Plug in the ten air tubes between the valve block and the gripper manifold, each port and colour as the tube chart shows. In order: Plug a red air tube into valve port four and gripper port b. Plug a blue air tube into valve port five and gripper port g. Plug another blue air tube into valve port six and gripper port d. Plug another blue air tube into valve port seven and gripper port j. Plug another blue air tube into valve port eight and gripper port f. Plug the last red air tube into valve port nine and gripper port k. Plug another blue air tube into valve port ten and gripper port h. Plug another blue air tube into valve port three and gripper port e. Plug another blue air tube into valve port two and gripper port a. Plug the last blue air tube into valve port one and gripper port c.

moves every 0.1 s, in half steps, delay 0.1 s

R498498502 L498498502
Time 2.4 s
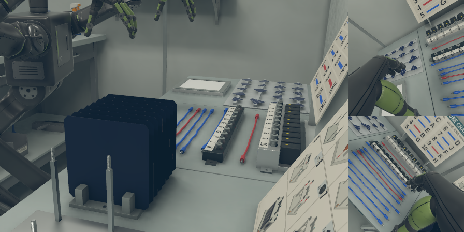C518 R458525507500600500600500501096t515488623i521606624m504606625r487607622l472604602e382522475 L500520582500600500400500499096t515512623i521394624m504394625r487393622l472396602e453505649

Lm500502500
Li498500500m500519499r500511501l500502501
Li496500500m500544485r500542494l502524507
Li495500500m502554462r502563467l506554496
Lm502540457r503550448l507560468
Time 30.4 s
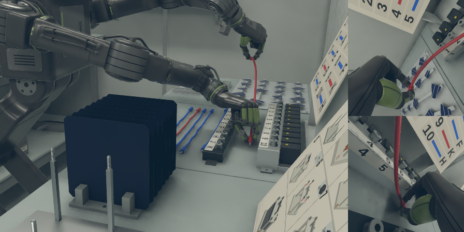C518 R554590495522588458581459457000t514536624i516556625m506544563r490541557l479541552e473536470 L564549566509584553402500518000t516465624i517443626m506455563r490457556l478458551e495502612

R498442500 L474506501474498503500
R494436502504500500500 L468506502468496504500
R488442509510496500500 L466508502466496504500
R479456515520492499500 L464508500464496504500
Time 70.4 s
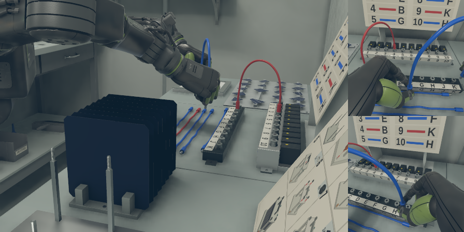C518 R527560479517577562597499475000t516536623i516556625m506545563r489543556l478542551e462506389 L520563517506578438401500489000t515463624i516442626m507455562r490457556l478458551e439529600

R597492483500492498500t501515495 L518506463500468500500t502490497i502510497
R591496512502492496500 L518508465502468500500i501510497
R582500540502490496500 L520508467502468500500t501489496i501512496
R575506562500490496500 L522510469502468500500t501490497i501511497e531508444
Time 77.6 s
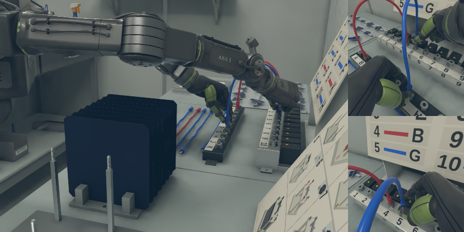C518 R576573509509576565600494493000t515536624i516556625m506545563r489543556l478542551e485522437 L537581500538583459425502434000t515463624i516442626m507455562r490457556l478458551e454538565

Lt502484494i503516494
Lt502482493i503518493
Lt502480492i503520492
Lt502483494i502518493
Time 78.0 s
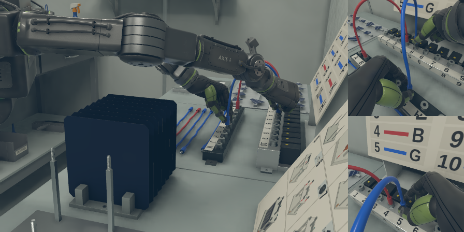C518 R576573509509576564600494493000t515536624i516556625m506545563r489543556l478542551e485522437 L537581500538583459425502434000t516463624i517442626m507455562r490457556l478458551e454538565

Lt502481493i503520492
Lt502479491i503522490
Lt502479492i502522491
Lt502480492i499521491
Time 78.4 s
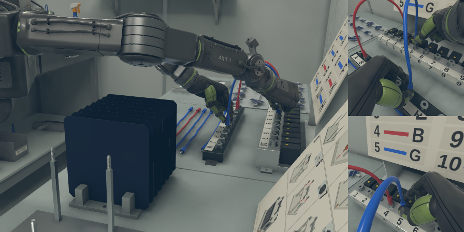C518 R575573509509576564600494493000t514536624i516556625m506545563r489543556l478542551e485522437 L537581500538583459425502434000t515462624i517442626m507455562r490457556l478458551e454538565

Lt504479491i503522490
hold
Lt502485495i500516494
Lt502488496i501514495
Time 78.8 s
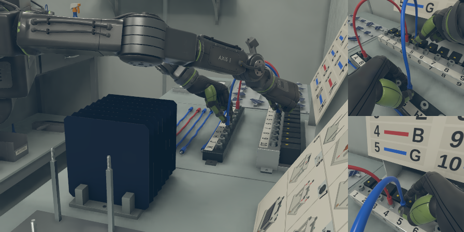C518 R576573509509576564600494493000t514536624i516556625m506545563r489543556l478542551e485522437 L537581500538583459425502434000t515463624i516442626m507455562r490457556l478458551e454538565

Lt502490497i501512496
Lt502487496i502514495
Lt502485495i503516494
Lt502482493i503518493
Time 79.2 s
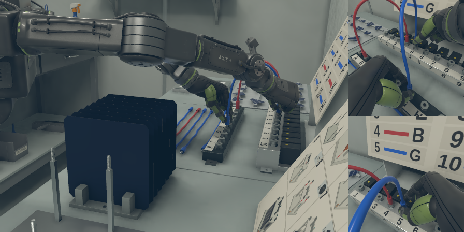C518 R576573509509576564600494493000t514536624i516556625m506545563r489543556l478542551e485522437 L537581500538583459425502434000t516463624i516442626m507455562r490457556l478458551e454538565

Lt502480492i504521491
Lt502478491i504523490
Rt505516494i503486495
hold
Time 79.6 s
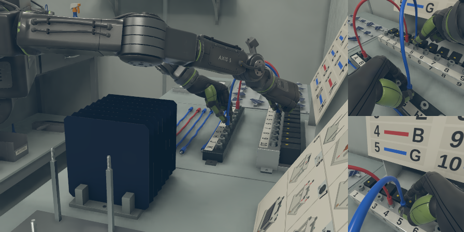C518 R576573509509576564600494493000t514536624i516556625m506545563r489543556l478542551e485522437 L537581500538583459425502434000t516462624i516442626m507455562r490457556l478458551e454538565

hold
hold
Ri501484494
hold
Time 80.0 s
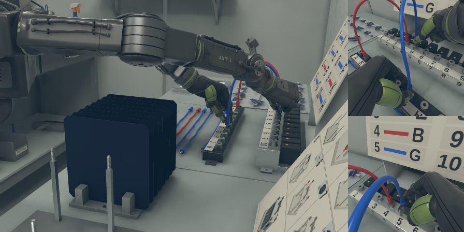C518 R576573509509576564600494493000t515537623i518556625m506545563r489543556l478542551e485522437 L537581500538583459425502434000t516462624i516442626m507455562r490457556l478458551e454538565

hold
hold
hold
hold
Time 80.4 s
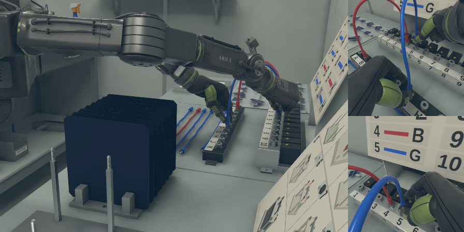C518 R576573509509576564600494493000t515537623i516556625m506545563r489543556l478542551e485522437 L537581500538583459425502434000t516462624i516442626m507455562r490457556l478458551e454538565

hold
hold
Lt502482493i503519492
Lt501489496i502513495
Lt500491497i501511496
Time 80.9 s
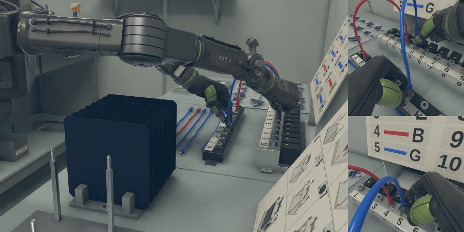C518 R576573509509576564600494493000t515537623i516556625m506545563r489543556l478542551e485522437 L537581500538583459425502434000t516463624i517442626m507455562r490457556l478458551e454538565

hold
Lt501489496
Lt501486495i502514495
Lt502484494i503516494
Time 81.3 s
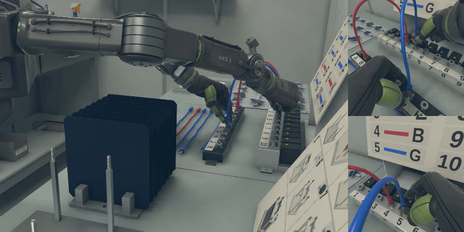C518 R576573509509576564600494493000t515537623i516556625m506545563r489543556l478542551e485522437 L537581500538583459425502434000t516463624i516442626m507455562r490457556l478458551e454538565

Lt501487495i502514495
hold
Lt500490497i501511497
hold
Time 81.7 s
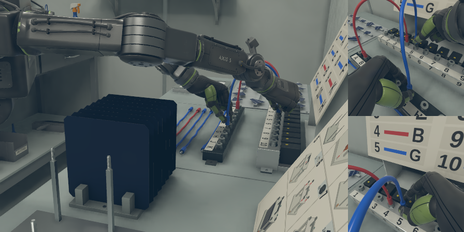C518 R576573509509576564600494493000t515537623i516556625m506545563r489543556l478542551e485522437 L537581500538583459425502434000t516463624i516442626m507455562r490457556l478458551e454538565

Lt501489497i502512496
Lt501486495i503515494
Lt501484494i503517493
Lt501482493i503518493
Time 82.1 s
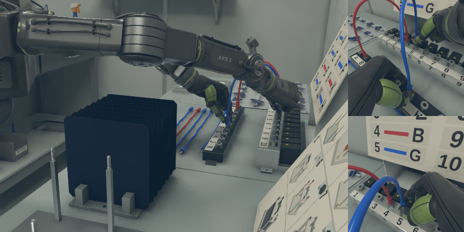C518 R576573509509576564600494493000t514537623i516556625m506545563r489543556l478542551e485522437 L537581500538583459425502434000t516463624i516443626m507455562r490457556l478458551e454538565

Rt505515495 Lt501489496i502511496
Lt501487495i502513495
Lt501484494i502516494
Lt501487496i502514495
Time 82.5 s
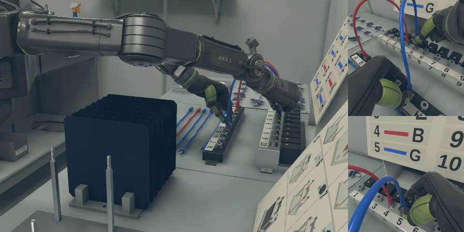C518 R576573509509576564600494493000t515536624i516556625m506545563r489543556l478542551e485522437 L537581500538583459425502434000t516463624i516443626m507455562r490457556l478458551e454538565

Lt501490497i502511497
Lt501487496i502513495
Lt501485495i503516494
Lt501483494i503518493
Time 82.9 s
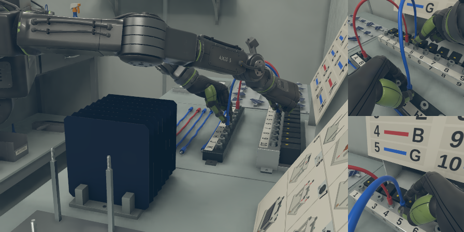C518 R576573509509576564600494493000t515536624i516556625m506545563r489543556l478542551e485522437 L537581500538583459425502434000t516463624i516443626m507455562r490457556l478458551e454538565

Lt502480492i504520492
Rt506519493i503481492 Lt503475489i505525488
Rt507530486i506471485l501499500 Lt503472487i503529486
R496500502t508533483i507468482 L500500500t503475489i500526487
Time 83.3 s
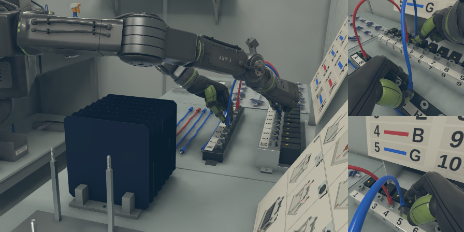C518 R576573509509576564600494493000t515536624i516556625m506545563r489543556l478542551e485522437 L537581500538583459425502434000t515462624i519443626m507455562r490457556l478458551e454538565

R496504502t507534483i507467482 L500504500t505472486i504530484
R494506500 L498506502t506468484i506533482
R494510500498500500500i507467481 L496510502t507467483i507534480
R496512500 L498512502
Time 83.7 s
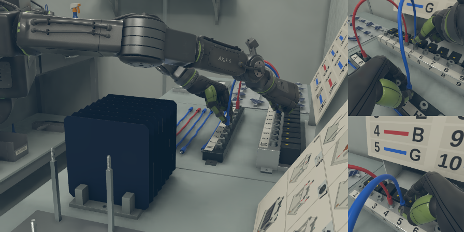C518 R575574509509576564600494493000t515537624i516556625m506545563r489543556l478541551e485523437 L537581500539583459425503434000t515462623i516443626m507455562r490457556l478458551e454538565

R496514500 L498512500
R496512500 L496510500i507533481
hold
hold
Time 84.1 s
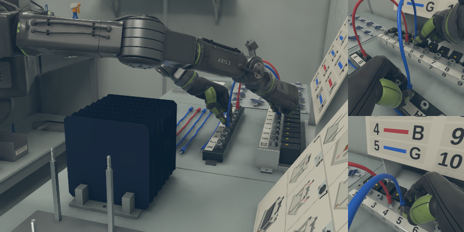C518 R576575509509576564600494493000t516537624i516556625m506545563r489543556l478541551e485523437 L537582500539583459425503434000t517462624i516443625m507455562r490457556l478458551e454539565

L498508498
hold
hold
hold
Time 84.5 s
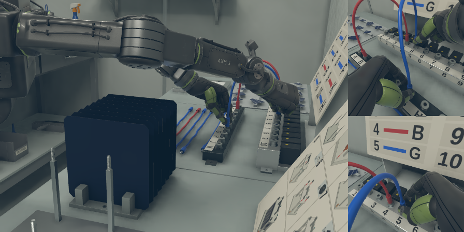C518 R576575509509576564600494493000t516537624i516556625m506545563r489543556l478541551e485523437 L537582500539583459425503434000t517462624i516443625m507455562r490457556l478458551e454539565

hold
Lt503466482
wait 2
R494512500 L496510498
R494516500 L496514498
R494520500 L496518498e500502498
R494526500 L496524498
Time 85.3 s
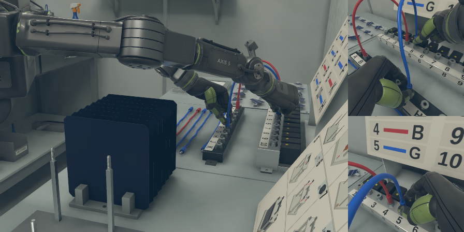C518 R576575509510576565600493493000t516537624i517556625m506545563r489543556l478541551e485524437 L537583500539583459425503434000t517462624i516443625m507455562r490457556l478458551e454539565

R494530500 L496528498t503467483i507534481
R494532500 L496530498
R494530502 L498526498
L496524500
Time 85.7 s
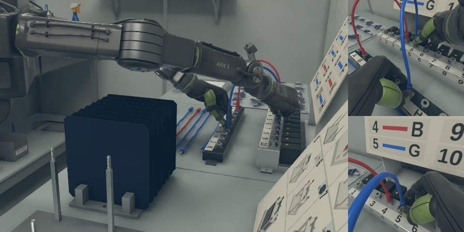C518 R575577508510575565599493493000t517537623i517556625m506545563r489543556l478541551e485525438 L537584500540582459425503434000t517462624i516443625m507455562r490457556l478458551e454539565

R494520502 L498518500
R496514502 L498514498
R496510502e498496502 L498510498
R496508502e500492506 L498508498
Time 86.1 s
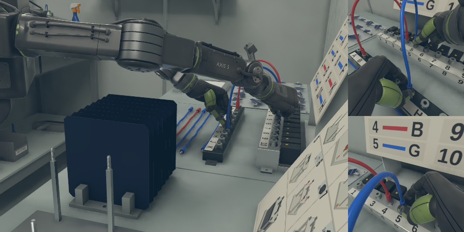C518 R575577508510576565600493493000t517537623i517556625m506545563r489543556l478541551e485525438 L537584500539583459425503434000t517462624i516443625m507455562r490457556l478458551e454539565

Re500502504
L496508500
hold
hold
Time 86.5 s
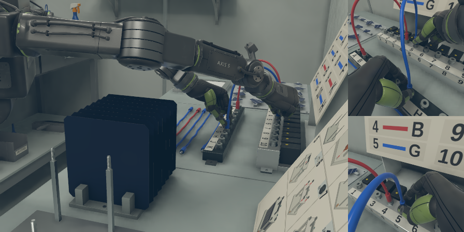C518 R575576509509576564600494493000t516537624i517556625m506545563r489543556l478541551e485524438 L537584500539583459425503434000t517462624i516443625m507455562r490457556l478458551e454539565

R494506502 L496506500
R494502502 L496502500
R496496502t505532484i507466481 L498498500
R496492502 L496494500
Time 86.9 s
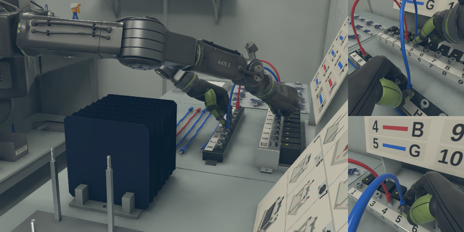C518 R575576509509576564600494493000t516537624i516556625m506545563r489543556l478541551e485524437 L537584500538583460425502434000t516462624i516443625m507455562r490457556l478458551e454539565

L496494500
R494492500 Lt504470486i506531484
Lt503473488i505528486
Lt503481492i504520491m500499499r500500499
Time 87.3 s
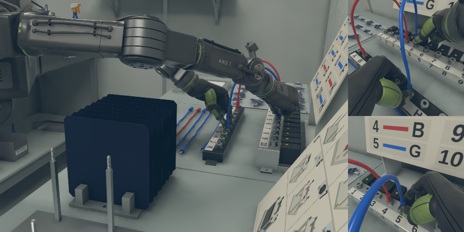C518 R576576509509576564600494493000t515537624i516556625m506545563r489543556l478541551e485523437 L537583500538583460425502434000t516463624i516443626m507455562r490457556l478458551e454539565

Lt502484494i502517493
L496494500t503483493i503519492
Lt503479491i504522490m500501501
Lt504475489i505525488
L496492500t504472487i505529486
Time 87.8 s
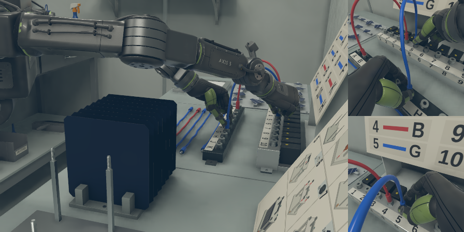C518 R576576509509576564600494493000t515537624i516556625m506545563r489543556l478541551e485523437 L537583500538583460425502434000t516463624i517443626m507455562r490457555l478458551e454539565

Lt504469485i505531483
Lt505466483i507534481
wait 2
Rt505531485i507468482 Lt506468484i507533482
R494494500t502516494i503483493 L496494502t503484494i503517494
R494496500t500499500i500501500 L496496502t500501500i500499500
R494498498t501498500i500502500 L496498502t500502500i500498500
R494496492t501496500i500504500 L494498504t500504500i499496500
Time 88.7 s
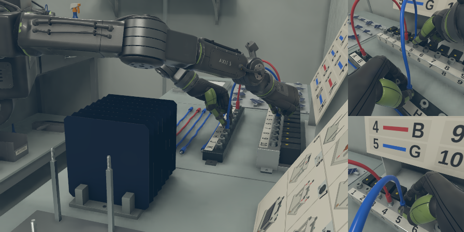C518 R576576509509576564600494493001t515535624i516558626m506545563r489543556l478541551e485523437 L537583499538583459425502434001t515464624i516441626m507455563r490457555l478458551e454539565

R491490474498500500500t500495500i499505500m500499503r500499502l500499502 L489498511t500506500i499496499m500501503r500502502l500501502
R488478459494500500500t500496500i499505499r500499504l501497503 L481492521502502502500t500505500m500501504r500502506l500501503
R483458445488502503500i500503500m500499507r501497505l501498505e492450458 L471476529510506504500m500503506r500501505l501502506
R473440441482504505500t500500501i500501500m500500505r500499506e486430453 L466458536520510505500i500500501m499500507r500501503l501501503
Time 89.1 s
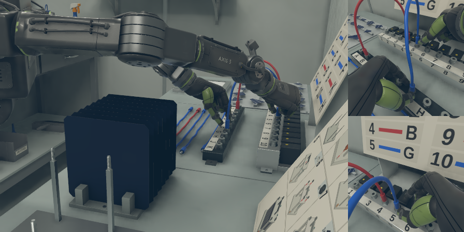C518 R574572500509579561600495493009t515530624i515563625m507544567r490541560l479539555e484517430 L533581503536585461424503436008t515469624i515436625m507457567r490459560l478460554e453537570

R451436446478504505500m500500504e479420449 L464446538530516507500i500501500m499500505r500501505e502444532
R426446454476506507500t500501500m500500502r500501503l500500502e473430443 L462444542539520510500i500501500m500499504r500501505l500500502e501436528
R410454458474506507500m500500502r500500502e467444438 L462452550541520510500m500500502e495442530
R402460465474504505500m500500502r500500502l500500502e465452444 L461466560541520510500m500500502e490452537
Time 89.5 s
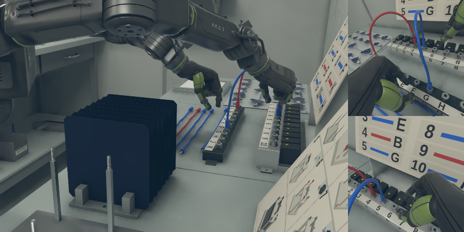C518 R560560488508588546599497489008t515531624i515564625m507544571r490541565l478539558e478501416 L525571513528594481415514449007t515470624i515437625m507457573r490460565l478460557e453525577

R398464469474504505500m500500502 L459476568543522510500m500499502l500500502e486458541
R397470475474504507500e470472459 L459482570541522512500e482460539
R393480487474504507500m500500502e479484473 L459482570541520510500e480460537
R390496499474506507500e486478495 L457482568541520510500e480462539
